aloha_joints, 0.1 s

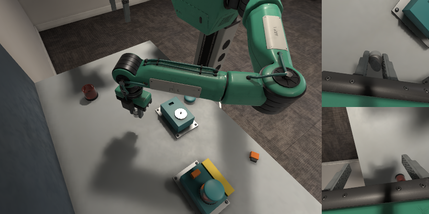R joints 97 38 -77 123 -76 101 -93, 439 -122 260, 0 0 -100, 0 100 0, 110. L joints 81 46 -85 97 83 -89 76, 612 249 94, 0 0 -100, -42 91 -1, 27. Torso joints 643. Camera 751 578 621, -35 -46 -82, -80 60 1
[1.413, 0.804, -1.477, 1.699, 1.457, -1.557, 1.328, 0.24, 1.686, 0.669, -1.350, 2.147, -1.334, 1.764, -1.631, 1.00, 0.643]

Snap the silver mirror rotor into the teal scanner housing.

[1.436, 0.846, -1.490, 1.754, 1.477, -1.565, 1.206, 0.00, 1.685, 0.669, -1.350, 2.147, -1.336, 1.764, -1.631, 1.00, 0.644]
